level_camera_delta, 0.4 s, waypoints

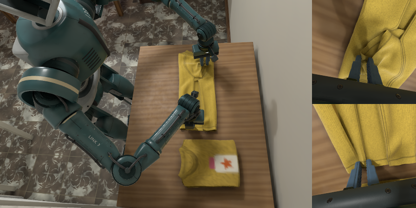R 3 899 331, 0 100 0, 100 0 -9, 13. L 95 893 649, 0 100 0, -99 0 -10, 15. Base. Camera 921, -14 89 44, 99 16 0

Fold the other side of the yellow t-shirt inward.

R498500500500500500496 L500500500500500500495 B500500500
